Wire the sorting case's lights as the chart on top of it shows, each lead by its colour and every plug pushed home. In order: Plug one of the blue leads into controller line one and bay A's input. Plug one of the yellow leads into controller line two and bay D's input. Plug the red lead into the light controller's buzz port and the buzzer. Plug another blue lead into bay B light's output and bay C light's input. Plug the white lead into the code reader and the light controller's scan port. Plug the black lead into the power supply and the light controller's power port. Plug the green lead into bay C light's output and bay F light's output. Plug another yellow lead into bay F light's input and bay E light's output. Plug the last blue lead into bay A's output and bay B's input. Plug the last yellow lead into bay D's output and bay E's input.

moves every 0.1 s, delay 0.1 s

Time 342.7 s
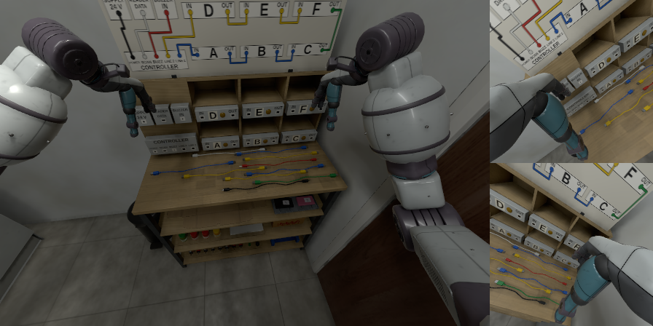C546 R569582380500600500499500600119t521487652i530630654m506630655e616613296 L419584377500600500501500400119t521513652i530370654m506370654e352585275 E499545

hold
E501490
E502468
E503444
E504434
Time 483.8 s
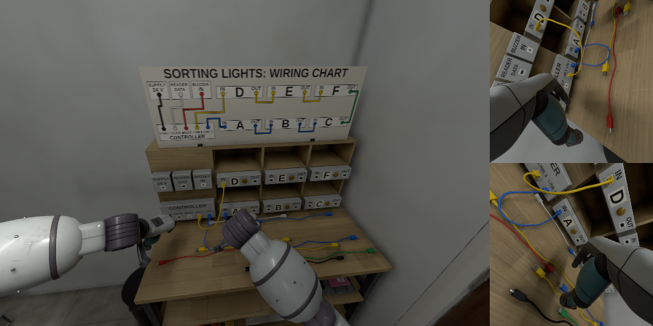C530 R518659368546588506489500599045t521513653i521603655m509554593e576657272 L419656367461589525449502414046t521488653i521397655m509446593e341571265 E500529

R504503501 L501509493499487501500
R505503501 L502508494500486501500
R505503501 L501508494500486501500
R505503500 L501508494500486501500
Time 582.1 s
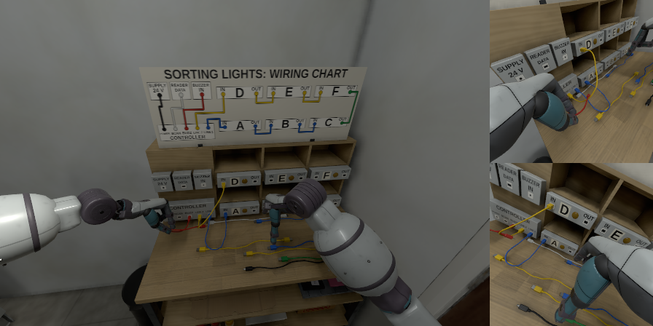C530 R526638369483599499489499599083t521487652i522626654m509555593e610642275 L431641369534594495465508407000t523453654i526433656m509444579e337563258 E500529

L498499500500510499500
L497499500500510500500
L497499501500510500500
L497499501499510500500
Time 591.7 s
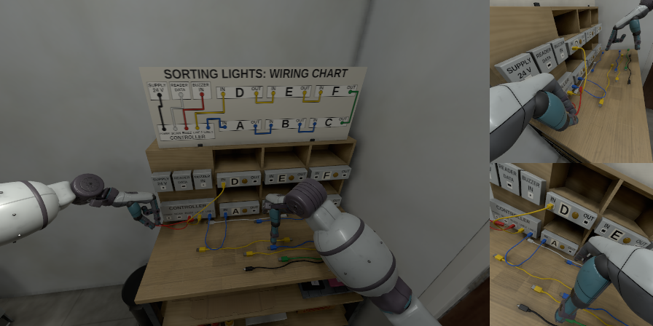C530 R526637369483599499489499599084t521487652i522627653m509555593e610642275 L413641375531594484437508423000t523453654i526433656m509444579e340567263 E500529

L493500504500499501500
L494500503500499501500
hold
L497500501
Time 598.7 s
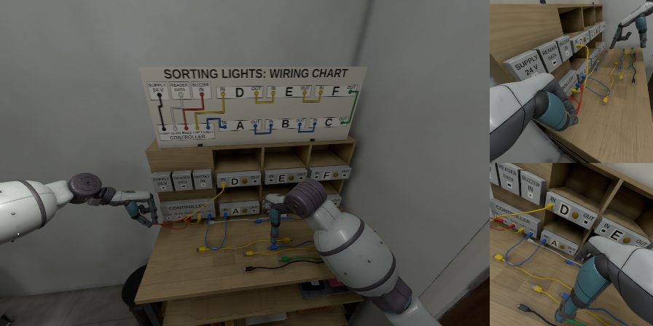C530 R526637369483599499489499599084t521487652i522627653m509555593e610642275 L410642377531594484438507422000t523453654i526433656m509444579e340567263 E500529

L494501501
L494501501
L493500502
L493501501
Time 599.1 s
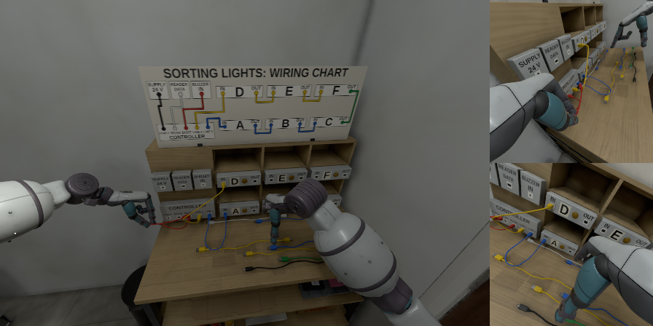C530 R526637369483599499489499599084t521487652i522627653m509555593e610642275 L407642377531594484438507422000t523453654i526433656m509444579e339566263 E500529

L493501501
L493501502
L493500502
L494501501
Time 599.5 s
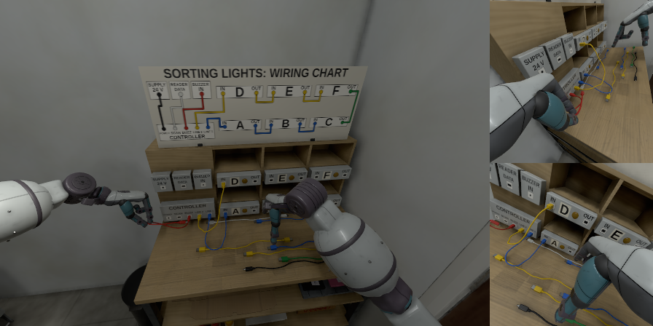C530 R526637369483599499489499599084t521487652i522627653m509555593e610642275 L405642378531594484438507422000t523453654i526433656m509444579e340566263 E500529

L495501501
L495501501
hold
L498500500
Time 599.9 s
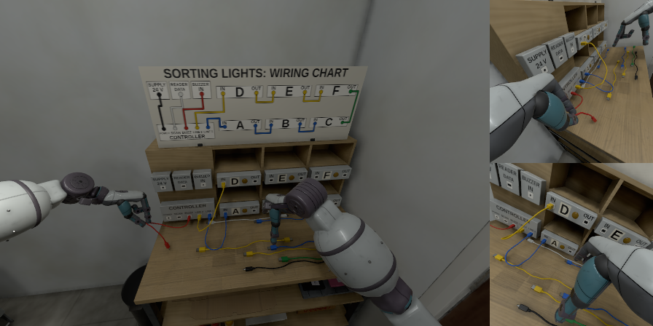C530 R526637369483599499489499599084t521487652i522627653m509555593e610642275 L403642378531594484438507422000t523453654i526433656m509444579e340566263 E500529

L499500500
hold
hold
hold
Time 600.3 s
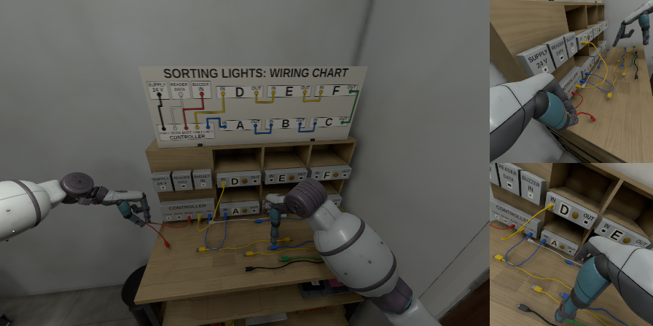C530 R526637369483599499489499599084t521487652i522627653m509555593e610642275 L402642378531594484438507422000t523453654i526433656m509444579e340566263 E500529

hold
hold
hold
hold
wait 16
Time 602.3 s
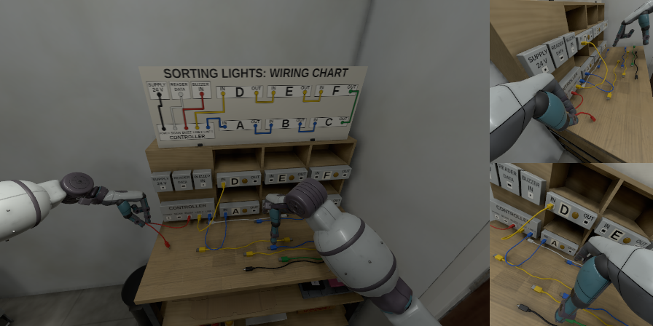C530 R526637369483599499489499599084t521487652i522627653m509555593e610642275 L402642378531594484438507422000t523453654i526433656m509444579e340566263 E500529

hold
hold
hold
hold
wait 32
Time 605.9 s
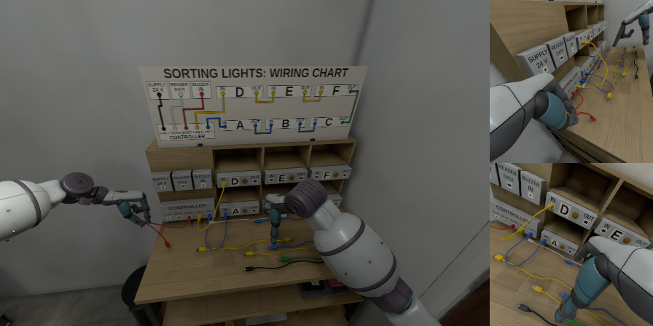C530 R526637369483599499489499599084t521487652i522627653m509555593e610642275 L402642378531594484438507422000t523453654i526433656m509444579e340566263 E500529

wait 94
R498500499t501508502i500497501
R495501499500501501500t501512502i500494501
R489502498501503502500t500514501i500491501
R482503496502504503500t500512500i500490500
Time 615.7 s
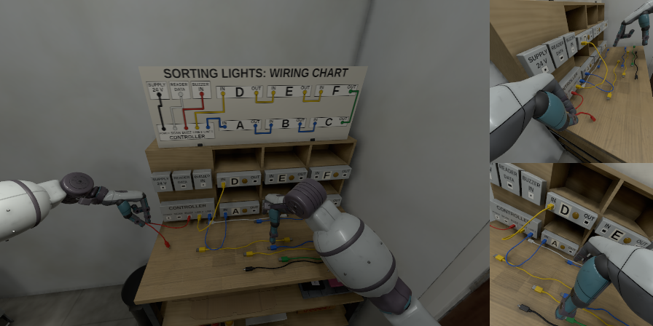C530 R525637368482598499490499599072t522496653i522622655m509555593e609643274 L402642378531594484438507422000t523452654i526432656m509444579e340566263 E500529

R474505493502505505500t500510500i500490500
R469506491503506506500t500510500i500490500
R464508489503507506500t500511500i500490500
R462508489504507506500t500511500i500490500
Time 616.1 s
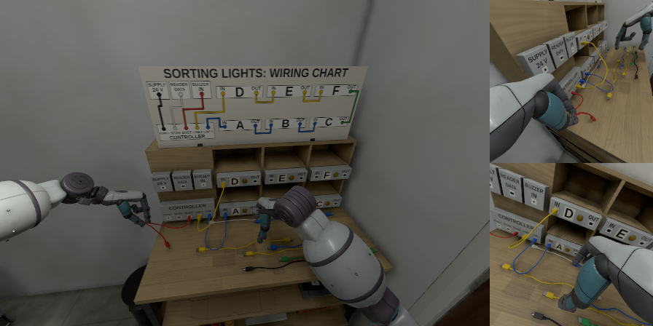C530 R513639366475597504498495600052t522509653i522609655m509555593e599650271 L402642378531594484438507422000t523452654i526432656m509444579e340566263 E500529

R462508489504508507500t500510500i500490500
R462508488504508507500t500509500i500489500e471517486
R462508488504508507500t500509500i500489500
R461508489504508507500t500509500i501489500
